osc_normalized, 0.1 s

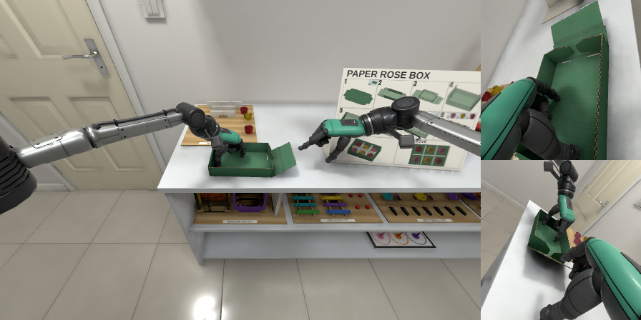R 613 -229 851, 8 37 -93, 19 91 38, 56, tips 15 -3 124, 15 93 127, 6 43 75, -10 40 66, -21 39 60. L 642 34 795, 4 2 -100, -55 83 -1, 53, tips 15 0 124, 15 -94 126, 7 -43 74, -10 -41 66, -22 -39 60. Base. Head 0 27. Camera 201 0 1192, 74 0 -67, 0 -100 0

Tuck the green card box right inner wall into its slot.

[0.013, 0.022, -0.019, 0.016, -0.008, 0.012, 0.04, 0.002, 0.027, 0.002, 0.001, -0.021, -0.003, 0.000, 0.000, 0.000, 0.000, 0.000, 0.000, 0.000, 0.000, 0.000, 0.000, 0.000, 0.000, 0.000, 0.000, 0.000, -0.05, 0.000, 0.000, 0.000, 0.000, 0.000, 0.000, 0.000, 0.000, 0.000, 0.000, 0.000, 0.000, 0.000, 0.000, 0.000, 0.000, 0.000, 0.000, 0.000, 0.000]
